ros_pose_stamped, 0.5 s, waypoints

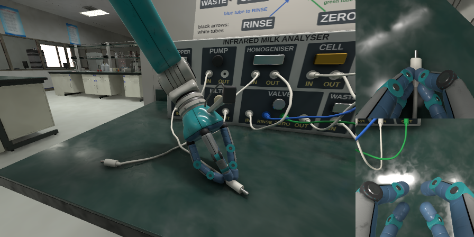R 449 -368 226, 57 0 -82, -57 -71 -40, 22, tips 0 -18 123, 18 0 123, 0 18 123, -18 0 123. L 396 18 19, -40 -57 -71, -87 0 50, 6, tips 0 8 124, 7 0 127, 0 -11 123, -14 0 123. Base. Head 19 19. Camera 166 30 193, 89 31 -33, 32 -95 0
right_pose: {position: {x: 0.4488, y: -0.3683, z: 0.2264}, orientation: {x: -0.883, y: 0.361, z: -0.278, w: 0.115}}
right_gripper: {position: 0.0221}
right_thumb: {thumb_x: 0.0000, thumb_y: -0.0178, thumb_z: 0.1231}
right_index: {index_x: 0.0180, index_y: 0.0000, index_z: 0.1228}
right_middle: {middle_x: 0.0000, middle_y: 0.0178, middle_z: 0.1230}
right_ring: {ring_x: -0.0179, ring_y: 0.0000, ring_z: 0.1231}
left_pose: {position: {x: 0.3959, y: 0.0180, z: 0.0194}, orientation: {x: 0.707, y: -0.597, z: 0.033, w: 0.379}}
left_gripper: {position: 0.0061}
left_thumb: {thumb_x: 0.0000, thumb_y: 0.0081, thumb_z: 0.1236}
left_index: {index_x: 0.0066, index_y: 0.0000, index_z: 0.1274}
left_middle: {middle_x: 0.0000, middle_y: -0.0114, middle_z: 0.1231}
left_ring: {ring_x: -0.0137, ring_y: 0.0000, ring_z: 0.1228}
base: {forward: 0.0000, left: 0.0000, turn_left: 0.000}
head: {pan: 0.331, tilt: 0.331}

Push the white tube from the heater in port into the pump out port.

right_pose: {position: {x: 0.4480, y: -0.3683, z: 0.2272}, orientation: {x: -0.881, y: 0.361, z: -0.283, w: 0.117}}
right_gripper: {position: 0.0226}
right_index: {index_x: 0.0181, index_y: 0.0000, index_z: 0.1228}
right_middle: {middle_x: 0.0000, middle_y: 0.0177, middle_z: 0.1230}
right_ring: {ring_x: -0.0176, ring_y: 0.0000, ring_z: 0.1230}
left_pose: {position: {x: 0.3950, y: 0.0184, z: 0.0167}, orientation: {x: 0.707, y: -0.597, z: 0.032, w: 0.378}}
left_gripper: {position: 0.0000}
left_thumb: {thumb_x: 0.0000, thumb_y: -0.0043, thumb_z: 0.1175}
left_index: {index_x: -0.0096, index_y: 0.0000, index_z: 0.1145}
left_middle: {middle_x: 0.0000, middle_y: 0.0014, middle_z: 0.1164}
left_ring: {ring_x: -0.0015, ring_y: 0.0000, ring_z: 0.1164}
base: {forward: -0.0002, left: 0.0000, turn_left: -0.001}
